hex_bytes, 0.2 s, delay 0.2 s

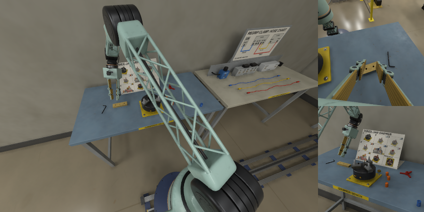R -387 637 678, -7 88 -47, -99 2 17, 42. Camera 745, 0 74 67, 100 0 0

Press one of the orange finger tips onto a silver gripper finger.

7545B86977F0752878C26
